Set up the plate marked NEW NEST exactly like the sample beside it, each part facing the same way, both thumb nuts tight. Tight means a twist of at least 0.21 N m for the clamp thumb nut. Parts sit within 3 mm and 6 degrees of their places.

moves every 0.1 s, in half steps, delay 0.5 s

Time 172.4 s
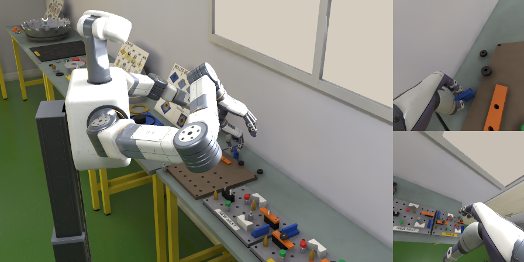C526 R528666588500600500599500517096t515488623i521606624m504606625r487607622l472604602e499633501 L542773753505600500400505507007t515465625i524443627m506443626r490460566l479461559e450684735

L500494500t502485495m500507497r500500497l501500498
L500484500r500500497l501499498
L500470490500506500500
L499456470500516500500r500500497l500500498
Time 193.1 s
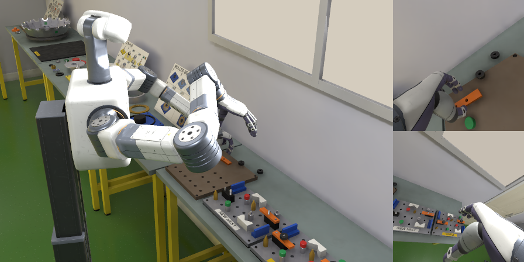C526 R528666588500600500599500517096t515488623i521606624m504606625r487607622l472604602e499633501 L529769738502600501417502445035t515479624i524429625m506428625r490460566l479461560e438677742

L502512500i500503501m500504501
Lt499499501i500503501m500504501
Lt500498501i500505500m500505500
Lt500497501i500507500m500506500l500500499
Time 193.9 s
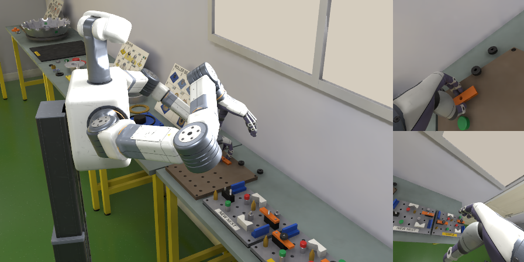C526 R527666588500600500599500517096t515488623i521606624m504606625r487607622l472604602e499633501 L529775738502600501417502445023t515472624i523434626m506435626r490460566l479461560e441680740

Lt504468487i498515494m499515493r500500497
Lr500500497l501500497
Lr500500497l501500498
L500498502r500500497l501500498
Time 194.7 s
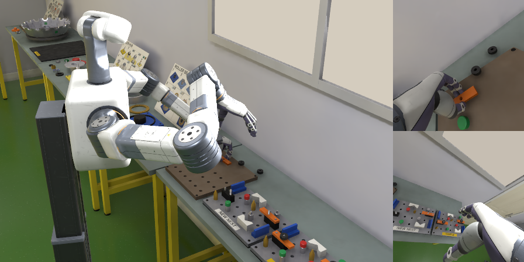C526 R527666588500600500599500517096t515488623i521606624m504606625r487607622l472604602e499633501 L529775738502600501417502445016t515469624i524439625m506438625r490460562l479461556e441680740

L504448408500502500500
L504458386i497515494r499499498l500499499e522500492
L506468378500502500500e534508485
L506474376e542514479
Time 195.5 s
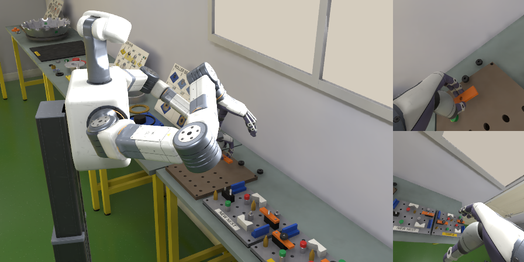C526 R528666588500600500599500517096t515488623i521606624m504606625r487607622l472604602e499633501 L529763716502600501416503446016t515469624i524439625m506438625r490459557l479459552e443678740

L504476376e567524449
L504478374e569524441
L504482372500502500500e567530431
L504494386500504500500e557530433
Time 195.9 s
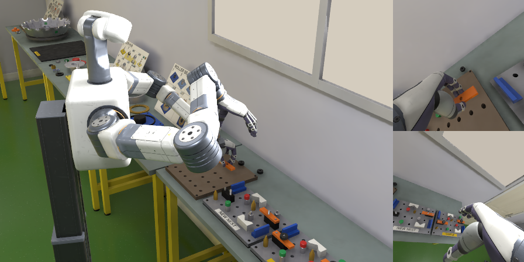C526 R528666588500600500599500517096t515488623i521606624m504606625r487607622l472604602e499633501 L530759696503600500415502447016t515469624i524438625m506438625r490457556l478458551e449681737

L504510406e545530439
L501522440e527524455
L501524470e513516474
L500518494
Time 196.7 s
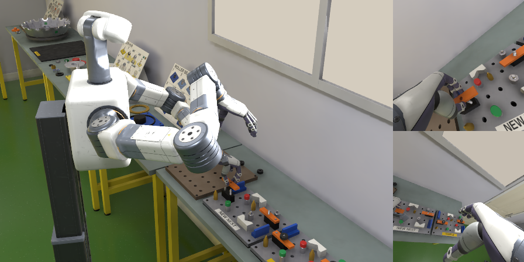C526 R528666588500600500599500517096t515488623i521606624m504606625r487607622l472604602e499633501 L532757655502600501414502449016t515469624i524439625m506438625r490457556l478458551e470693715

L498506498
L498512498498502500500
L498514498
L500512500
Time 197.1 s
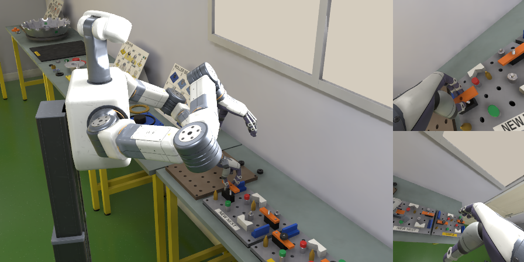C526 R528666588500600500599500517096t515488623i521606624m504606625r487607622l472604602e499633501 L532759655502600500414502449016t515469624i524439625m506438625r490457556l478458551e470693714

L500510500
L500510500
hold
hold
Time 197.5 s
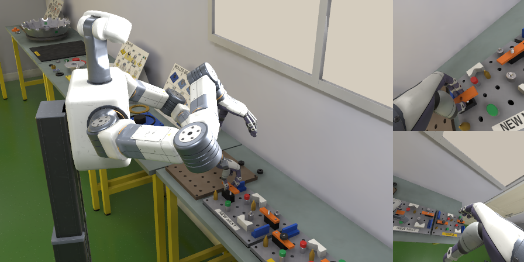C526 R528666588500600500599500517096t515488623i521606624m504606625r487607622l472604602e499633501 L532760655502600500413501450016t515469624i524439625m506438625r490457556l478458551e470694714

hold
L500506500
L500514500
L500520500
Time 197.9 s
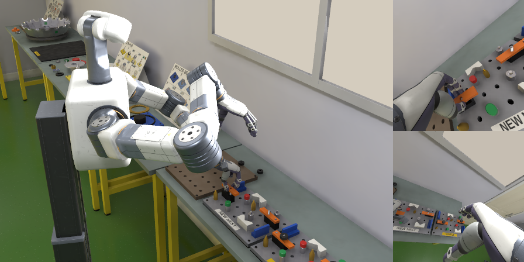C526 R528666588500600500599500517096t515488623i521606624m504606625r487607622l472604602e499633501 L532762655502600500413501450016t515469624i524439625m506438625r490457556l478458551e469695714

L500518500
L500516500
L500514500
hold
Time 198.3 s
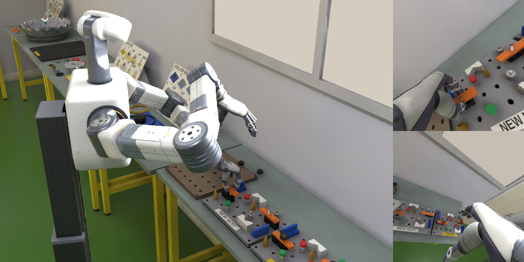C526 R528666588500600500599500517096t515488623i521606624m504606625r487607622l472604602e499633501 L532764655502600500413501450016t515469624i524439625m506438625r490457556l478458551e469696714

hold
hold
L500502500t501484495i498508497m500507497
L500502500500502500500t500501500i500501500m500501500
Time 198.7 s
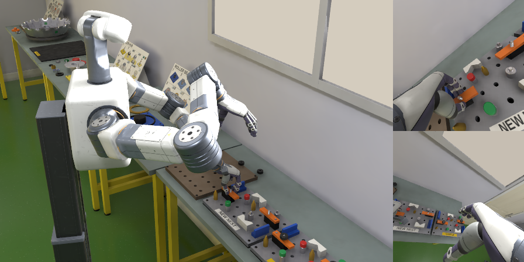C526 R528666588500600500599500517096t515488623i521606624m504606625r487607622l472604602e499633501 L532767655502600500413501450016t515469624i524438625m506438625r490457556l478458551e469697713

Lt500502500i500498500m500498500
Lt500504500i500496500m500496500
Lt500506500i500493500m500493500r500501502l500501501
Lt500505500i500493500m500494500r500503503l501503503
Lt500502500i500496500r500502506l500501504
L500490500i500499500r500501504l500501503
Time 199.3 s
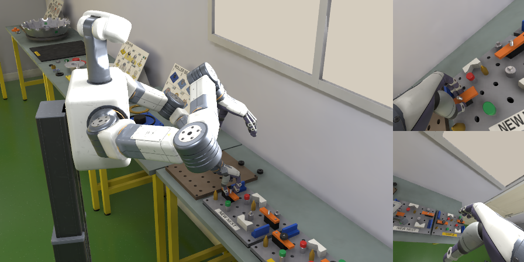C526 R528666588500600500599500517096t515488623i521606624m504606625r487607622l472604602e499633501 L532767655502600500413502451020t515472624i524437625m506437625r490457556l478458551e469697713

L500474502l500501505
L504460520t500506500i500494500m500493500r500500502e502474522
L511456552r500500502l501500504e491462540
L520464588500498500500i500495500r500500502l501500502e477456556
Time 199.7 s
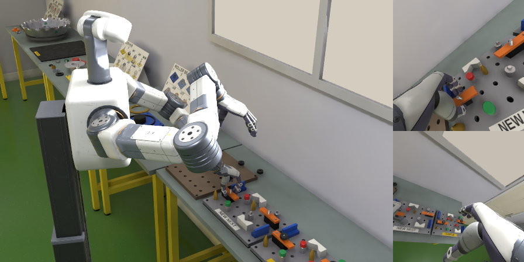C526 R528666588500600500599500517096t515488623i521606624m504606625r487607622l472604602e499633501 L532768655502600500413501451032t515477624i524430625m506430625r490460559l478460553e469697713

L524478608500498500500r500500502e465460559
L526492619r500500502e461464555
L528498621r500500502e461468549
L528502621500498500500e461470543
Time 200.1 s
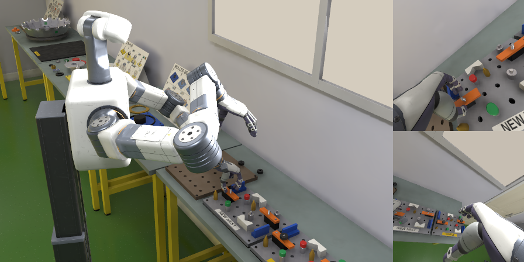C526 R528666588500600500599500517096t515488623i521606624m504606625r487607622l472604602e499633501 L532762659502600500413502451041t515481624i524425625m506425625r490460563l478461558e468693717

L528502621e465472537
L528502621502498500500e469474531
L528502621e474478525
L528506621e478482520
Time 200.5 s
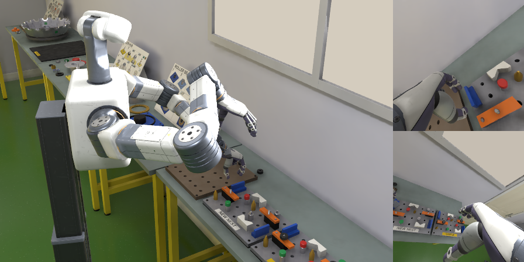C526 R528666588500600500599500517096t515488623i521606624m504606625r487607622l472604602e499633501 L537759677502600500413502450044t515483624i524424625m506423625r490460565l479461560e463688725

L526510619500498500500e486484514
L524520606
L518530586
L513534556
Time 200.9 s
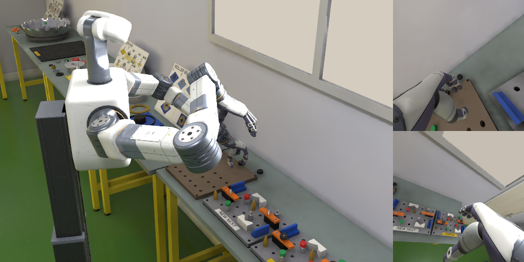C526 R528666588500600500599500517096t515488623i521606624m504606625r487607622l472604602e499633501 L543759703501600501414502449044t515483624i524424625m506423625r490460566l479461560e455681733

L507528526
L502518508
L500510500
hold
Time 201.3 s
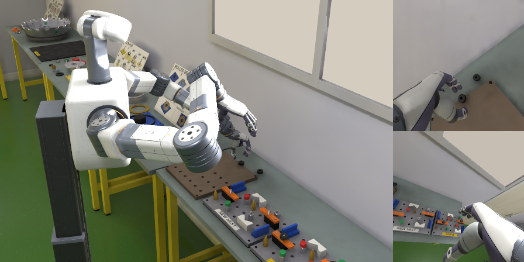C526 R528666588500600500599500517096t515488623i521606624m504606625r487607622l472604602e499633501 L547763724501600501414501449044t515483624i524424625m506423625r490460566l479461560e453680735

hold
hold
L502510498
L502518500t500496500i500504500m500504500
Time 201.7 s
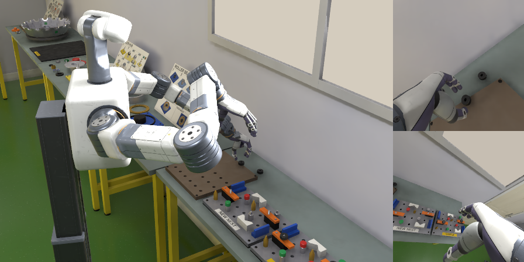C526 R528666588500600500599500517096t515488623i521606624m504606625r487607622l472604602e499633501 L548767727501600501414501449044t515483624i524424625m506423625r490460566l479461560e454681734

L502530500i500502500m500502500
L502534502t500496500i500504500m500504500
L500530500t500496500i500505500m500505500
L500520500t500496500i500502500m500503500r500500499
L500510500i500504500m500504500r500500501
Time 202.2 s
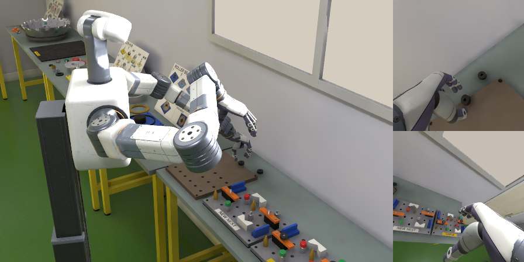C526 R528666588500600500599500517096t515488623i521606624m504606625r487607622l472604602e499633501 L548768727501600501414502449044t515483624i524424625m506423625r490460566l479461560e454682734

L500506500t500496500i500505500m500505500r500500501
Lt500496500
L500502500t500496500i500504500m500504500
Li500501500m500501500r500500499
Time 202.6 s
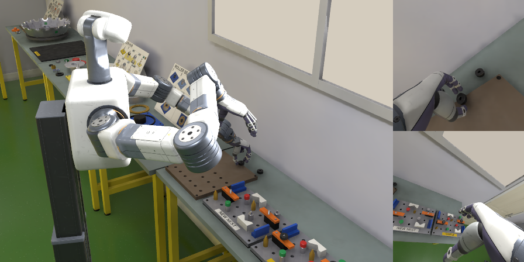C526 R528666588500600500599500517096t515488623i521606624m504606625r487607622l472604602e499633501 L548774727501600501414502449032t515477624i524430625m506429625r490460566l479461560e456685731

Lt501493498i499503499m500503499r500500498l500499498
Lt501487496i499505498m500505497r500500497l501500497
Lt501487496i499506498m500506497r500500497l501500497
Li499507499m500507498r500500497l501500497
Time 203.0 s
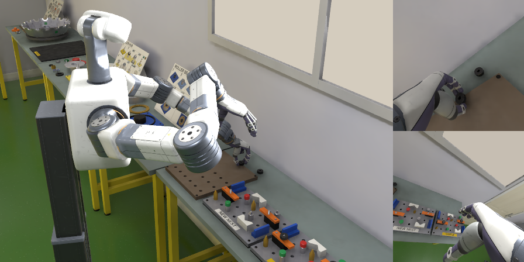C526 R528666588500600500599500517096t515488623i521606624m504606625r487607622l472604602e499633501 L548775727501600501414502449024t515473624i524434625m506434625r490460567l479461560e456686731

Lr500500497
Li499507498r500500497l500500498
L500494500t500488497r500500497l500500498
L500484500500498500500
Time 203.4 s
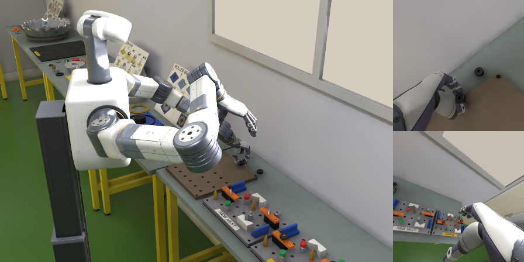C526 R528666588500600500599500517096t515488623i521606624m504606625r487607622l472604602e499633501 L548775727501600501414502449021t516471624i524435625m506435624r490460564l479461557e456686731

L498468490500494500500r500499497l500499498
L493456470500486500500e498482510
L487450442500478500500e502486506
L482454418500472500500i499505499r499499499l500499499e512496496
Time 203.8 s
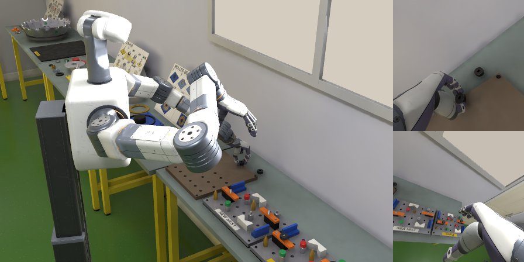C526 R528666588500600500599500517096t515488623i521606624m504606625r487607622l472604602e499633501 L548775727501600501414502449020t515471624i524436625m506435625r490460560l479461554e456686731

L478464400500470500500e520508484
L476472394500470500500e528514475
L476476390500470500500t501489497m500506498r500499499l500499499e535520467
L474478391500468502500m500505498e541524459
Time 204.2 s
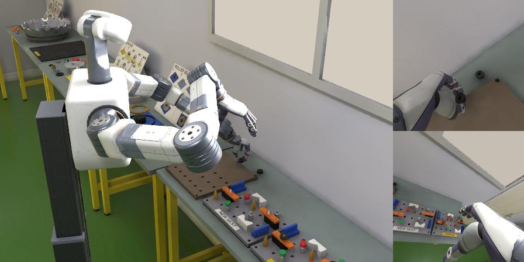C526 R528666588500600500599500517096t515488623i521606624m504606625r487607622l472604602e499633501 L548769724501600501417502444020t515471624i524436625m506436625r490459557l479460552e455684732

L474480391500468502500t501490498r500499499e545526451
L474480391500468502500e547528443
L474480387500470502500e549530435
L476480390500470502500r500499500e549530431
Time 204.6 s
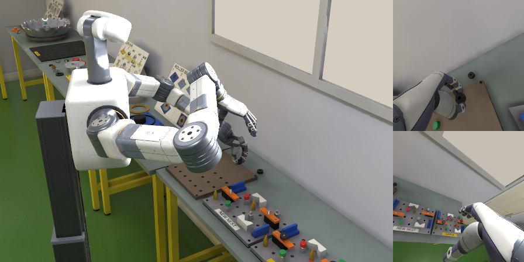C526 R528666588500600500599500517096t515488623i521606624m504606625r487607622l472604602e499633501 L543762706502600501430502429020t515471624i523436625m506435625r490458557l478459551e458684730

L476480388500468500500t500491498i500504499e549530423
L476484390500468500500m500504499
L476494398500470500500t500492498
L480512416500474502500i499503499
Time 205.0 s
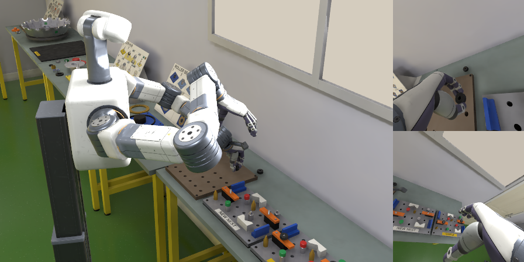C526 R528666588500600500599500517096t515488623i521606624m504606625r487607622l472604602e499633501 L538757683502600501449502414021t515471624i523436625m506435625r490457556l478458551e468690719

L485522442500482502500t500493498
L493524470500490500500m499503498
L498518492500496500500
L500512500t501491498i500504499m500504498
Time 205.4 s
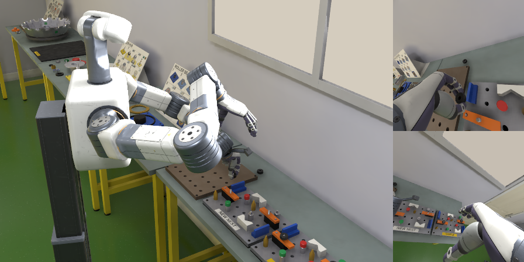C526 R528666588500600500599500517096t515488623i521606624m504606625r487607622l472604602e499633501 L533754662502600501467502406021t515472624i524436625m507435625r490457556l478458551e476696704

Lt501489497i499505498m500505498
Lt501487496i499506498m500506498
Lm500507498
Lt501487497i499507499
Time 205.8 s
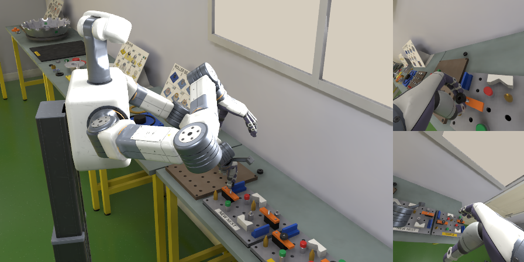C526 R528666588500600500599500517096t515488623i521606624m504606625r487607622l472604602e499633501 L532758654501600502476502403021t515472624i524436625m506435625r490457556l478458551e478701696

hold
hold
L502504500
L502508500498500498500t500490497i499505498m500505498
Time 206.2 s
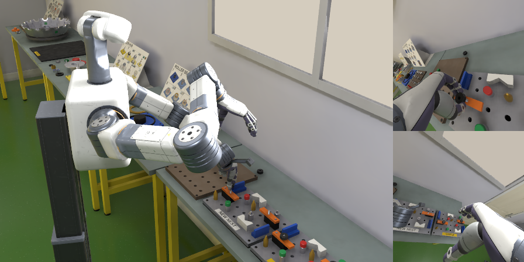C526 R528666588500600500599500517096t515488623i521606624m504606625r487607622l472604602e499633501 L532758654501600502476502403020t515471624i524436625m506435625r490457556l478458551e478701696

L500512500t500492498i500504499m500504499
L500512500t500493498i500503499m500503499
L500514500
L500514500l500500501
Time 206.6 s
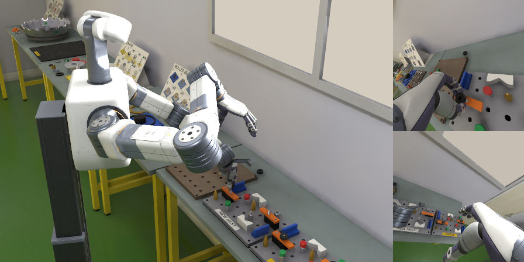C526 R528666588500600500599500517096t515488623i521606624m504606625r487607622l472604602e499633501 L532759654501600501476502403020t515471624i524436626m506436625r490457556l478458551e478701696

L500514500m500504499
L500510500t501492498i499504498e502498498
L500506500t501491498i499505499m500505498
L500502500i499505499l501500500
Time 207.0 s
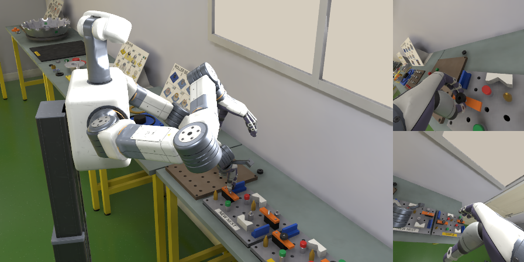C526 R528666588500600500599500517096t515488623i521606624m504606625r487607622l472604602e499633501 L532761654502600501476501403021t515471624i524436625m506435625r490457556l478458551e477702696

Lt501489498i499506499m500506498
hold
Lt501490497i499505498
Lt501492498i499504499m500504499
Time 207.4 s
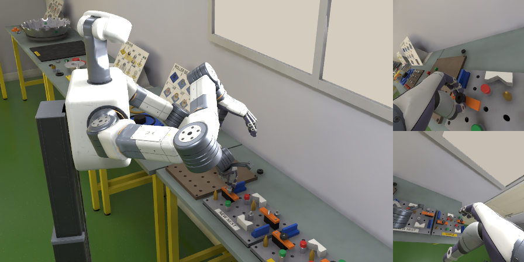C526 R528666588500600500599500517096t515488623i521606624m504606625r487607622l472604602e499633501 L532763654502600501476501403021t515471624i524436625m506435625r490457556l478458551e477702695

Lt501494498i499503499
Le492512496
Lr500501501e474536487
L500502498t501492498e460556477
Lt501491498i499504499m500505498r499500500e455562469
Lt501490498i499505499r500499499e453560463
Le453556459
Le453552453
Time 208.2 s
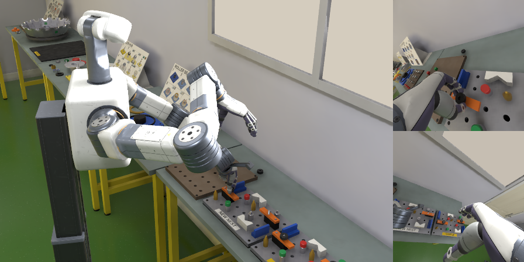C526 R528666588500600500599500517096t515488623i521606624m504606625r487607622l472604602e499633501 L532763654502600501476501403021t515472624i524436625m506435625r490457556l478458551e475704695

Le453550449
Lt502492498i499504499e453546441
Lm499504499e455542437
Lt501493499e457536433
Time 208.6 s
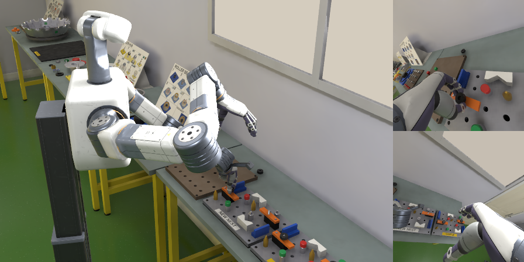C526 R528666588500600500599500517096t515488623i521606624m504606625r487607622l472604602e499633501 L532763654501600500476501403021t515471624i524436625m506435625r490457556l478458551e466716688

L500502498500512500500t501491497i500505498m500505498e457530449
L500500500502550500500t502487497i499507498m500507498
L500498500502588500500t502487496
L500498502502610500500
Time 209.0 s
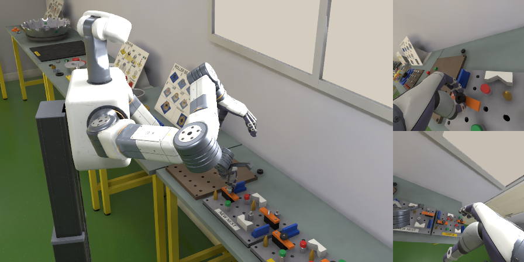C526 R528666588500600500599500517096t515488623i521606624m504606625r487607622l472604602e499633501 L532763654501600500476501403021t515471624i524436625m506435625r490457556l478458551e458724678

L500500500500614500500t500487496
L500500500500614500500e468468623
L500500498498616500500
L502500500498616500500
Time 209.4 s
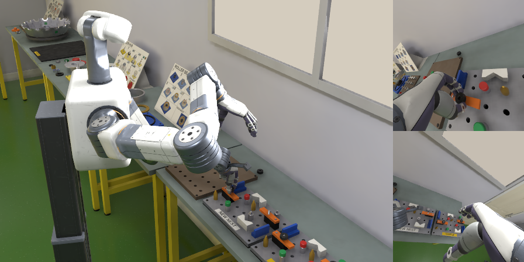C526 R528666588500600500599500517096t515488623i521606624m504606625r487607622l472604602e499633501 L532763654501600501450501413020t516471624i524436625m506436625r490457556l478458551e450729678

L500500500496616500500
L500500500496616500500
L500500498496614500500
L502498498498606500500t499487497
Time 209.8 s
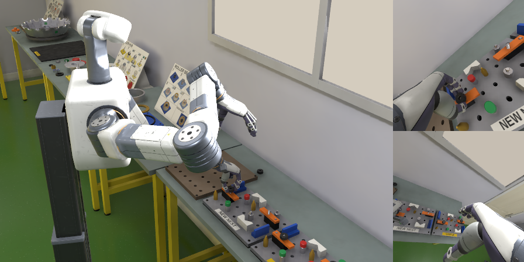C526 R527666588500600500599500517096t515488623i521606624m504606625r487607622l472604602e499633501 L532763655501600501404501471020t517471624i524436625m506437625r490457556l478458551e443724700

L502498498498600500500
L502498500498596500500e558444515
L502498500498594500500
L502500500498598500500
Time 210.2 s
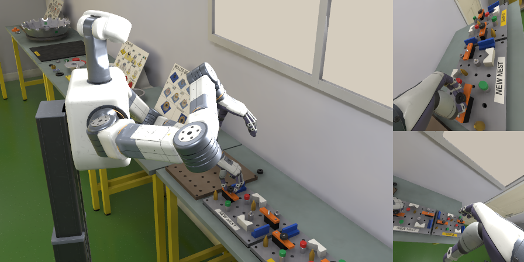C526 R527666588500600500599500517096t515488623i521606624m504606625r487607622l472604602e499633501 L531763654501600500411501545020t516471624i523436625m506437625r490457556l478458551e446711718

L502500498498606502500
L502500498498612502500
L500500498500616502500
L500500498500616500500
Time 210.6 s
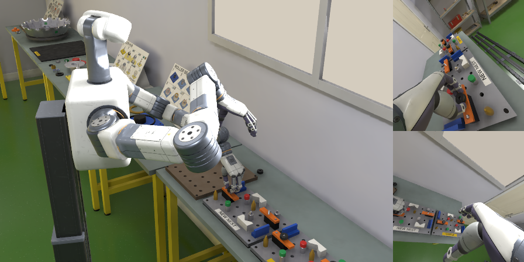C526 R528666588500600500599500517096t515488623i521606624m504606625r487607622l472604602e499633501 L532763655501600499455501589020t516471624i524436625m506437625r490457556l478458551e456700722

L500498496500616500500t498487496
L500498498500596502500t499493498i500503499m500503499e572466421
L500498498502554502500t500499500i500501500m500501500
L500498498502516502500t500501500i500498500m500498500
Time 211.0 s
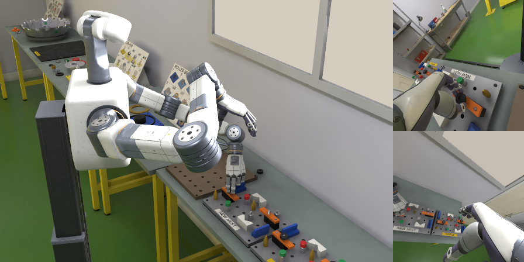C526 R527666588500600500599500517096t515488623i521606624m504606625r487607622l472604602e500633501 L532763655500600498524502597020t516471624i524436625m506437625r490457556l478458551e470698711

L500498498502492500500t500504500i500496500m500496500
L500500500500466500500t499507500i500492500m500491500r500501502l500501501
L500502500502430500500t499506500r500502503l500502503
L498502502500400500500t499503500r500503504l501503504e432520583
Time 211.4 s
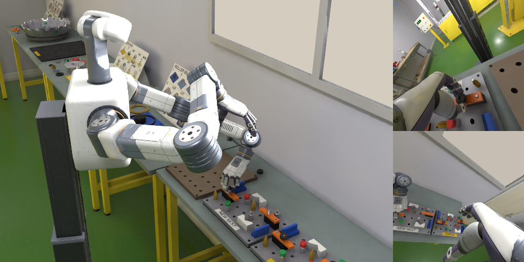C526 R528666588500600500599500517096t515488623i521606624m504606625r487607622l472604602e499633501 L532763654499600498575502566021t516472624i524436625m506436625r490457556l478458551e482693698

L498500502500388500500i500499500m501499500r500501505l501501505
L498500504500384500500t500499500
L498500502500386500500r500500504l500500503
L498500500498388500500
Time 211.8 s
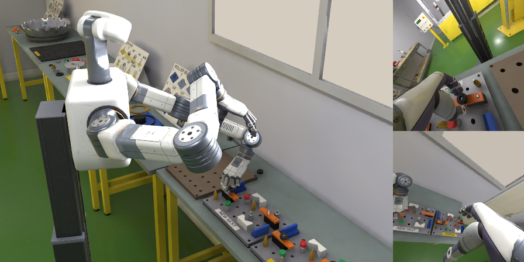C526 R528666588500600500599500517096t515488623i521606624m504606625r487607622l472604602e499633501 L532763654499600498566502575033t516478625i524430625m506430626r490457557l478459552e481693699

L500498498498394498500l500500502e427524539
L500500496498396498500r500500502e420556508
L500500498500400498500e422576480
L500500500500398500500
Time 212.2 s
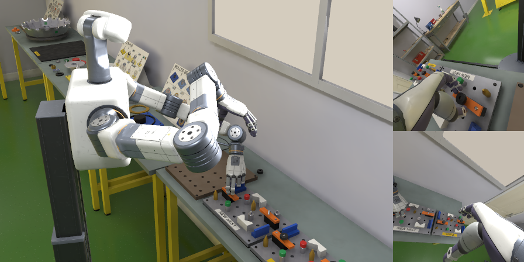C526 R527666588500600500599500517096t515488623i521606624m504606625r487607622l472604602e499633501 L532763655500600499490501599036t515479625i524427626m507427626r490459563l479461557e464697717

L500500502502394498500
L502500500502388498500
L502500500502384498500
L502500500502382500500
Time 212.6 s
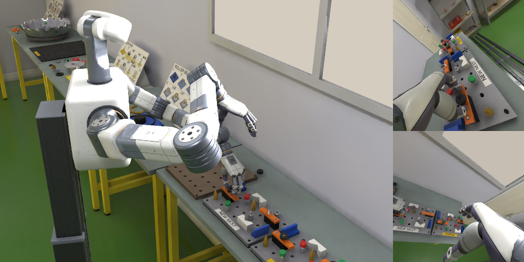C526 R528666588500600500599500517096t515488623i521606624m504606625r487607622l472604602e499633501 L532763654500600498430502571036t515479625i524427626m507427626r490459566l479461559e450706720

L500500500502382500500
L500500500504382500500
L500500500504382502500e540528381
L500500500504382502500
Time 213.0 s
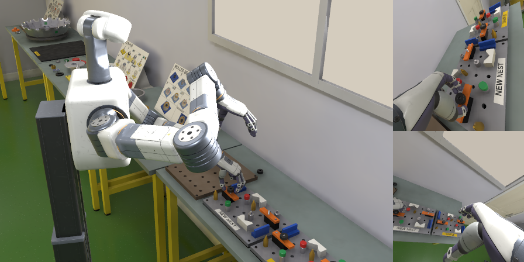C526 R528666588500600500599500517096t515488623i521606624m504606625r487607622l472604602e499633501 L532763654501600499400502508036t515479625i524427626m507427626r490459566l479461559e441719709

L500500500504382502500
L498500498502384502500t500497500i500503500m500503500e558486389
L498498496502416502500t500494500i500506500m500506500
hold
